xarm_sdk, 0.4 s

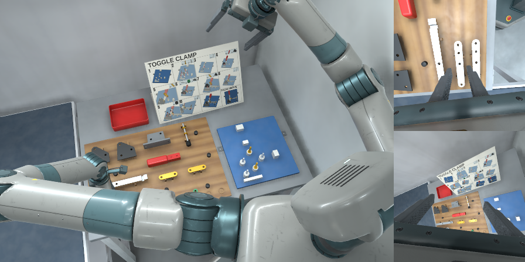R 682 221 557, 23 43 -87, -2 -89 -45, 128. L 278 603 92, 0 -1 -100, -90 -44 1, 38. Camera -100 211 1292, 50 8 -86, 13 -99 -1
right.set_servo_cartesian([682.3, 220.9, 557.2, -152.9, -11.5, -7.3])
right.set_gripper_position(850)
left.set_servo_cartesian([277.9, 602.9, 91.6, 179.6, -0.2, -64.1])
left.set_gripper_position(255)

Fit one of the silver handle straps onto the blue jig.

right.set_servo_cartesian([682.7, 220.9, 557.0, -152.9, -11.5, -7.3])
left.set_servo_cartesian([266.2, 625.3, 68.2, 180.2, -0.1, -67.8])
